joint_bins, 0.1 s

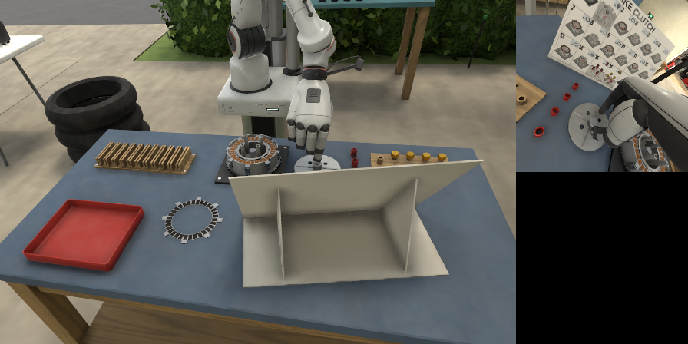R joints -39 9 122 -59 34 71, 527 291 60, -1 0 -100, 100 0 -1, 18, tips 22 39 177, 22 94 178, 9 62 106, -14 57 94, -30 56 85. Torso joints 475. Base. Camera 1304 316 636, -75 -19 -64, -19 98 -7

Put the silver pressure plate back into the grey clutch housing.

128 130 128 125 126 132 34 128 128 128 128 128 128 128 128 128 128 128 128 128 128 128 128 128 128 128
